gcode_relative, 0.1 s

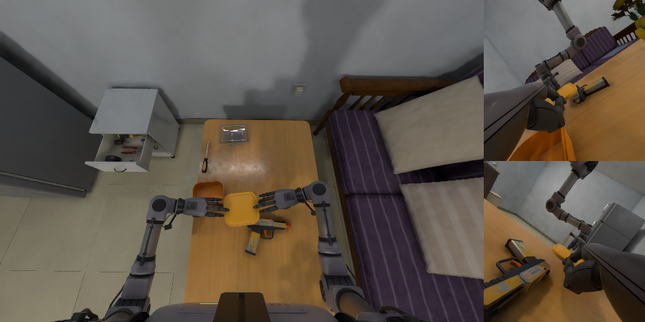R 285 -134 216, -14 45 -88, -14 87 47, 24, tips 28 79 95, 25 101 126, 5 135 117, -16 101 122, -40 102 103. L 260 137 216, -6 -47 -88, -1 88 -47, 22, tips 28 -80 94, 25 -101 126, 5 -134 117, -15 -99 123, -40 -102 103. Base. Head 0 69. Camera 216 0 989, 36 0 -93, 0 -100 0

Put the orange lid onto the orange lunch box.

T1 G91 G1 X0.0 Y0.0 Z0.0 A0.0 B0.0 C0.0 S8.6
T2 G91 G1 X0.0 Y0.0 Z0.0 A0.0 B0.0 C0.0 S21.3
M100 (base) -0.1 1.1 0.0
